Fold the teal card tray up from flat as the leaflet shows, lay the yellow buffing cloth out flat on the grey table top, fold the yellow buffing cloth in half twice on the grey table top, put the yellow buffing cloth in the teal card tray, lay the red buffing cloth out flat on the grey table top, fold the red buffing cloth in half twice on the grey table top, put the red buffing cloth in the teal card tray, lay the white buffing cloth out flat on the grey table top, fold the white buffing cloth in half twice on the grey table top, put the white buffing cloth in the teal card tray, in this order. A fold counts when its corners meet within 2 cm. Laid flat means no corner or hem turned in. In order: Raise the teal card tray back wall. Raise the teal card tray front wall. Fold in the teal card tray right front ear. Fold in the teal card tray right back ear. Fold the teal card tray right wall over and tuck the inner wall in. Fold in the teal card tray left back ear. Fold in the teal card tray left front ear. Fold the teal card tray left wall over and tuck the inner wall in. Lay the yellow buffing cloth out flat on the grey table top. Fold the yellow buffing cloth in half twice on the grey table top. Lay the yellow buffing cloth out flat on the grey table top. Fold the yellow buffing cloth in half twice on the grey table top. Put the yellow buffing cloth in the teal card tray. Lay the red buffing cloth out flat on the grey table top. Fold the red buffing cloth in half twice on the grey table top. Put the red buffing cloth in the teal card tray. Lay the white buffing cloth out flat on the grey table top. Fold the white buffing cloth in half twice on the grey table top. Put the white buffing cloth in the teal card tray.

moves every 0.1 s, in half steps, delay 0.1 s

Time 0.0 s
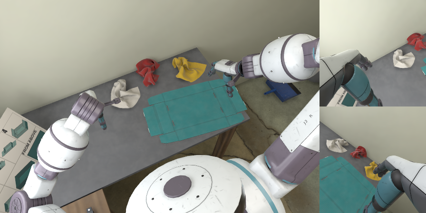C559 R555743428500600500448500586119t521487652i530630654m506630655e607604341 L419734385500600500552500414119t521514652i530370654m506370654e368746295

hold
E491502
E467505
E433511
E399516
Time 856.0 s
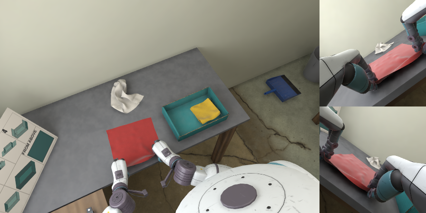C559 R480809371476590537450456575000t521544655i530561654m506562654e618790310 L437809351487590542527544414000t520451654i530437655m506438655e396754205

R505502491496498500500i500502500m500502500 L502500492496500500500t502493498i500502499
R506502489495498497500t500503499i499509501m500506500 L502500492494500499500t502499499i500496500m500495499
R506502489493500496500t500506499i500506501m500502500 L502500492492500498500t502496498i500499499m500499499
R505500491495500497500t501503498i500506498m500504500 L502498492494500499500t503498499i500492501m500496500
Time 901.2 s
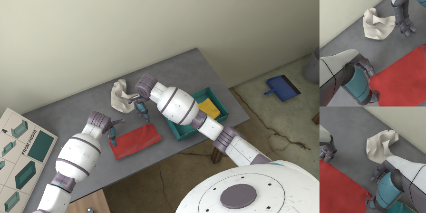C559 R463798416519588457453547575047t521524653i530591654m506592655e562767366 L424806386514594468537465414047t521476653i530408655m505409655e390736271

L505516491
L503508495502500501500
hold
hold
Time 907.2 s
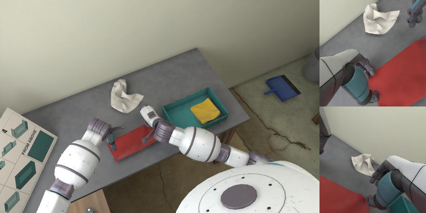C559 R465806416484593532459464584038t521529653i530587655m506587654e593784342 L422808382513594469538466414047t521476653i530408655m505409655e388736267

R498512508
hold
Li500499500
hold
hold
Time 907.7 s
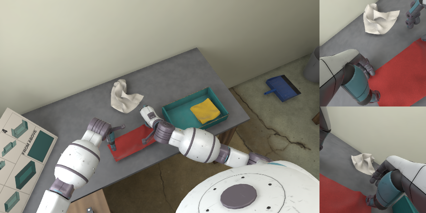C559 R465808417484593533460463584038t521529653i530587655m506587654e594784341 L422808382513594469538466414047t521476653i530408655m505409655e388736267

R499502502
hold
R500502500
R500504500
hold
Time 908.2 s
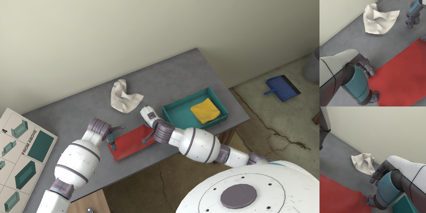C559 R465808418484593533460463584038t521529653i530587655m506587654e593784341 L422809382513594469538466414047t521476653i530408654m505409655e388736267

R500504500
Li500500501
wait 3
Rt500499500
hold
hold
Li499499499
L498502499
Rt500498500 Li500498499
L496502498
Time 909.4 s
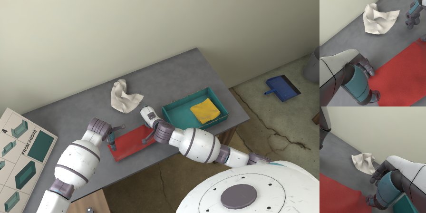C559 R465808418484593533460463584037t521530653i530587655m506587654e593784341 L422809382513594469538466414047t521476653i529409654m505409655e388736267

L496502498
L496500498i500499501
L496502498
L495502497
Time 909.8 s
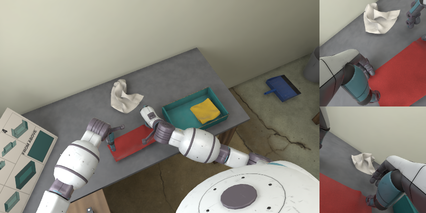C559 R465808418484593533460463584037t521529653i530587655m506587654e593784341 L422808382513594469537466414047t521476653i530408654m505409655e388736267

hold
L496502498
L496502498
hold
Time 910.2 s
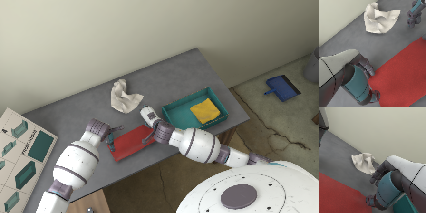C559 R465808418484593533460463584037t521529653i530587655m506587654e593784341 L421808381513594469537466414047t521476653i530408655m505409655e388736266

L498504499
Rt500498501
Li500499500
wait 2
R500496500t500497500 L498494499
R500490500 L500486500
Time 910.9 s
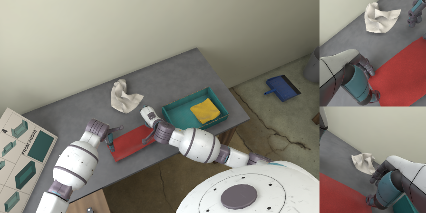C559 R465808417484593533460463584037t521530653i530587655m506587654e593784341 L420809381513594469537466414047t521476653i530408654m505409655e387736266

R500482500500502500500 L502478501502504501500
R502478496t500501500 L504474500506508501500t500499500i500501500
R504482493498504499500 L509480500511516501500
R502490492500504500500t500502500 L513490500515522501500i500502500
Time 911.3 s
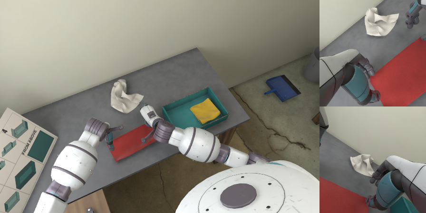C559 R465804417485593533461464585039t521528653i530587655m506587654e593784341 L421804381511596472532470410046t521475653i530408655m505409655e386734264

R499496490500504500500 L515498501516526500500i500501500
R500498488500504500500 L512498502518526501500t500499500i500501500m500501500
R500498488500504500500 L512496502518526501500t500497500i500502500m500502500
R501498489500504500500 L512496500518526501500t500499500i500501500
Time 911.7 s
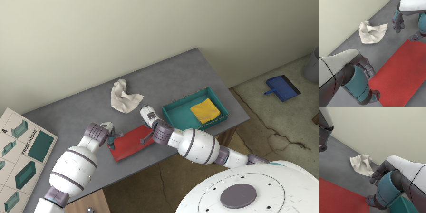C559 R465804415485593533463463585037t521529653i530587655m506587654e592785340 L423803382506598482517481403045t521475653i530410655m505409655e385734260

R501498489500504500500 L514496499518526501500
R500498488500506500500 L513498498518526501500e489494474
R499498488 L512498499518526501500
R499498488501504498500 L511496501518526501500t500499500i500501500
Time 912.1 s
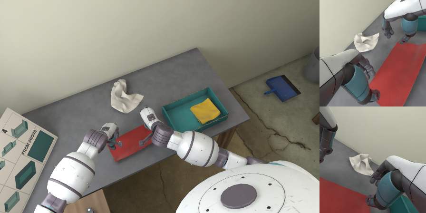C559 R465803412486593534466464587037t521529653i530587655m506587654e590787337 L426802383502600495495495400043t521474653i530410655m505411655e383734253

R501498489501504498500 L511498501518526501500t500498500i500502500m500502500
R501498489500506500500 L512498499519526499500t500499500i500501500m500501500
R501500489 L511502497517526498500t500498500i500501500m500501500
R499502488500504500500 L509504496516528495500t500499500
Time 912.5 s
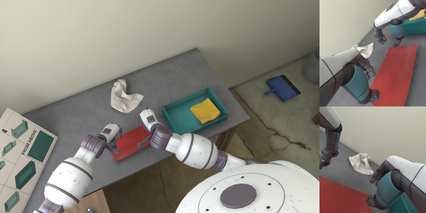C559 R466803410487593534469463588037t521529653i530587655m506587654e589788335 L429802383502600508476508403040t521473653i530412655m505412655e381733248

R499504490500506500500e494502494 L508506493514528492500
R499506490500506500500 L506506494514528492500
R501508489501506498500 L504508493514528492500
R501508489501506498500 L504510493514526492500m500501500
